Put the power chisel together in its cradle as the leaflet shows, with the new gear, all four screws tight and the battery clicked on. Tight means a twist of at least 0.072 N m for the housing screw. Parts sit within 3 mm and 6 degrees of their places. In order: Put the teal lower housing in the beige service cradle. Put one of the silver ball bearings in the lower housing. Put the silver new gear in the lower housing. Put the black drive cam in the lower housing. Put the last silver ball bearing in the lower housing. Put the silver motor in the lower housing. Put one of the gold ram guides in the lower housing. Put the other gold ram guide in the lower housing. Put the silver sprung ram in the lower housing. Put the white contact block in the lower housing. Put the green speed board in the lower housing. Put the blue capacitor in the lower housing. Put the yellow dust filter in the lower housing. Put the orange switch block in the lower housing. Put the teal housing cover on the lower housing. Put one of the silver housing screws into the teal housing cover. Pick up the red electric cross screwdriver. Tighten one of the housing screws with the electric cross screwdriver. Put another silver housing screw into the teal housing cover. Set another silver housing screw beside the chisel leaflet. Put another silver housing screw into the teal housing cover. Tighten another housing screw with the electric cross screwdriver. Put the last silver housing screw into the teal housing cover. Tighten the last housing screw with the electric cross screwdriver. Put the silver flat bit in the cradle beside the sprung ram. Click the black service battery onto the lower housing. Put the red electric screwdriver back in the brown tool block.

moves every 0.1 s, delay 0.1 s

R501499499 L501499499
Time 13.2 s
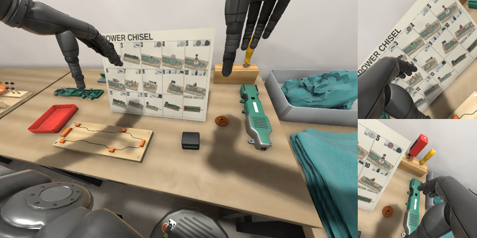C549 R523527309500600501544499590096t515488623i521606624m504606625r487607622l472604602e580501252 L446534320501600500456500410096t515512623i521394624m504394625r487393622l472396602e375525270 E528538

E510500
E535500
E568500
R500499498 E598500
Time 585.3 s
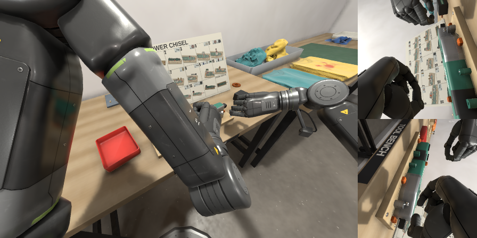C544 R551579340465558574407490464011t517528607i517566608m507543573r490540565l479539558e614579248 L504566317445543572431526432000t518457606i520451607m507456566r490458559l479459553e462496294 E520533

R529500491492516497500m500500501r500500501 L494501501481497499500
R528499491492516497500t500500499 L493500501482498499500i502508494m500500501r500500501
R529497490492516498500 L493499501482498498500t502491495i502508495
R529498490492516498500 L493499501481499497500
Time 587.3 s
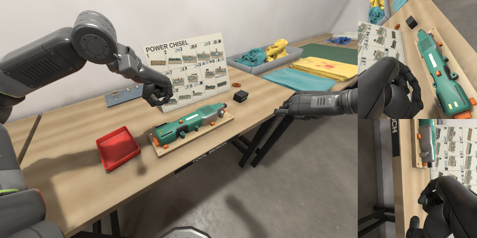C544 R591580329518582555405499533013t517527607i517567608m507543574r490540566l479539560e628565229 L478559328498600499420498441000t516457606i520451607m507457568r490459561l479460555e387533291 E520533

hold
L500499499
hold
hold
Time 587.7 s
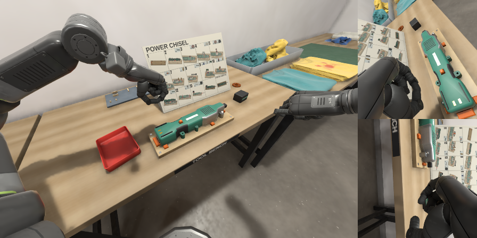C544 R591580329518582555405499533013t517527607i517567608m507543574r490540566l479539560e628565229 L476559329500600499419499441000t516457606i520451607m507457568r490459561l479460555e386534291 E520533

hold
L501499498
hold
hold
L500498499
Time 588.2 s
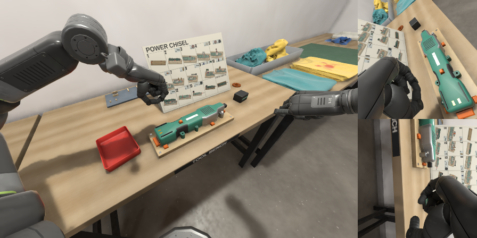C544 R591580329518582555405499533013t517527607i517567608m507543574r490540566l479539560e628565229 L477559329500600499419499441000t516457606i520451607m507457568r490459561l479460555e386533291 E520533

hold
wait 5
R500496499 L500497499
R500490499e498493501 L500492499e501498501
R499484499e497488500 L500486499501500500500e501496502
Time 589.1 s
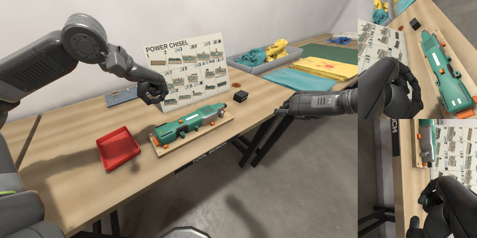C544 R591579329518582554405499533013t517527607i517567608m507543574r490540566l479539560e627564230 L477559329500600499419499441000t516457606i520451607m507457568r490459561l479460555e387533291 E520533

R499479498e495483499 L499481498e501491501
R499477498e494481499 L499478498e502487500
R500473499e494478500 L500473499e503484500
R500476499500500499500e494479500 L500475499500500500500e503486501
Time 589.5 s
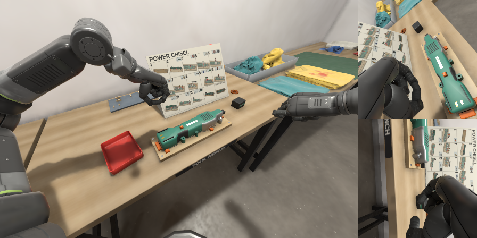C542 R593579334518582555406499533013t517527607i517567608m507543574r490540566l479539560e627565234 L479559334500600500419500441000t516457606i520451607m507457568r490459561l479460555e390537297 E520533

R500475499e494477499 L500474500e503484500
R499476499e495477498 L500476499e502481498
R500478499e495479498 L500479499e501482498
R500480499e495479498 L500480499e501483498
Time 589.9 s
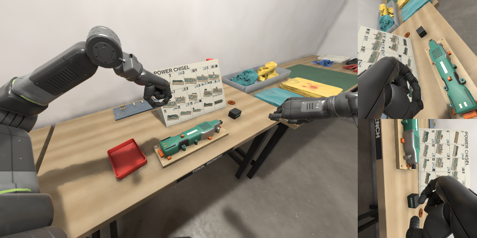C539 R595580339519582555406500533013t517527607i517567608m507543574r490540566l479539560e627567239 L481560339500600500419500441000t516457606i520451607m507457568r490459561l479460555e393541302 E520533

R500476500e495476499 L500476499e502482499
R500476500e496476499 L500476499e502481499
R500480499e496480499 L500480499e502483499
R500481499e496481498 L500481500e501484499
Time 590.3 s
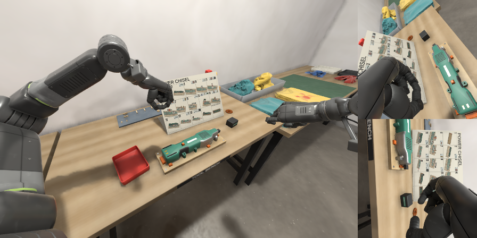C537 R597582344519582555406500533013t517527607i517567608m507543574r490540566l479539560e627569243 L483562345500600500419500441000t516457606i520451607m507457568r490459561l479460555e396545307 E520533

R500478499e496478498 L500478500e502482499
R500476499e497476499 L500476499e502481499
R500479499e497479499 L500479499e502483499
R499481499e497481500 L500481499e502485500
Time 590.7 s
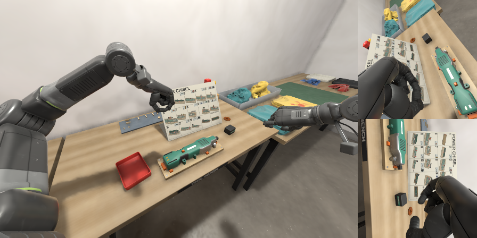C535 R598583347519582555406500533013t517527607i517567608m507543574r490540566l479539560e626569246 L484563348500600500419500441000t516457606i520451607m507457568r490459561l479460555e398546310 E520533

R500480500e497480500 L500479499e502484500
R500479500e497479500 L500478499e503484501
R500478499e497479500 L500478499e502483501
R500477499500500501500e498478500 L500478499e503483501
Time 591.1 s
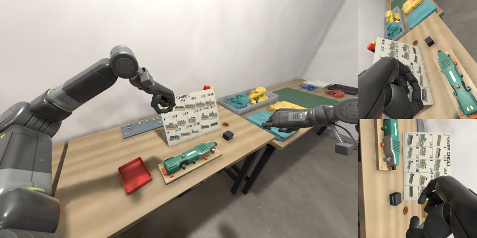C534 R599584350519582555406500533013t517527607i517567608m507543574r490540566l479539560e626571248 L485564351500600500419500441000t516457606i520451607m507457568r490459561l479460555e399550313 E520533

R500479499e498479500 L500479499e503485501
R500480499e498480500 L500480500e504486502
R500480499e498479500 L500479500e503485502
R500483499e499481500 L500483499499500500500e502487501
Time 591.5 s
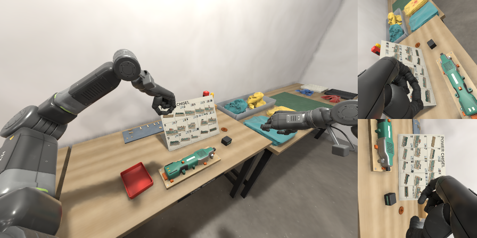C534 R600585351518582554406499533013t517527607i517567608m507543574r490540566l479539560e626571249 L485565352500600500419500441000t516457606i520451607m507457568r490459561l479460555e401552315 E520533

R500488499e499487500 L500488498e503494502
R500493498
L500497499
hold
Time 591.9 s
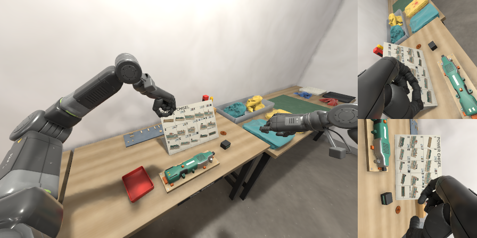C534 R600587352518582554406499533013t517527607i517567608m507543574r490540566l479539560e626573249 L485567352500600499419499441000t516457606i520451607m507457568r490459561l479460555e402556316 E520533

R499498499
hold
hold
hold
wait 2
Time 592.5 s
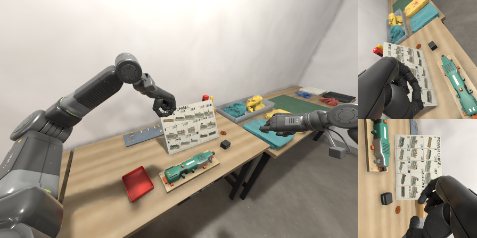C534 R600587352518582554406499533013t517527607i517567608m507543574r490540566l479539560e626573249 L485567353500600499419499441000t516457606i520451607m507457568r490459561l479460555e402556316 E520533

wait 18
B503497503
B507492509
B513487515
B518482521
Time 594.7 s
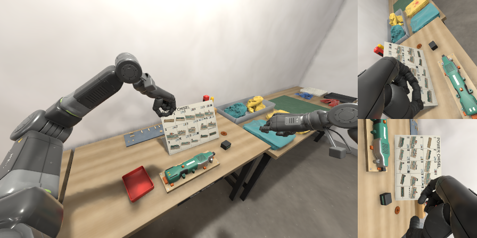C534 R600587352519582555406499533013t517527607i517567608m507543574r490540566l479539560e628573251 L486567353500600499419500441000t516457606i520451607m507457568r490459561l479460555e404556316 E520533

L503499500 B524476528
B528471533
B532467538
B537464543
